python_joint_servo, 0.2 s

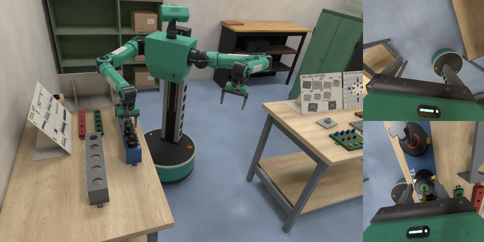R joints 87 4 -89 60 -93 89 -162, 696 41 151, -1 0 -100, 62 -79 -1, 57. L joints 8 99 4 108 102 -98 19, 437 549 306, 0 0 -100, 0 -100 0, 110. Torso joints 631. Base. Camera 1658 649 960, -79 -25 -56, -36 93 9
right.servo_j([1.518, 0.068, -1.558, 1.045, -1.616, 1.550, -2.830])
right.gripper.move(0.057)
left.servo_j([0.147, 1.728, 0.063, 1.888, 1.786, -1.719, 0.327])
left.gripper.move(0.110)
torso.move(0.631)
base.move(0.000, 0.000, 0.000)

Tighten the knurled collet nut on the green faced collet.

right.servo_j([1.517, 0.066, -1.557, 1.042, -1.614, 1.551, -2.831])
right.gripper.move(0.020)
left.servo_j([0.152, 1.726, 0.060, 1.888, 1.784, -1.721, 0.327])
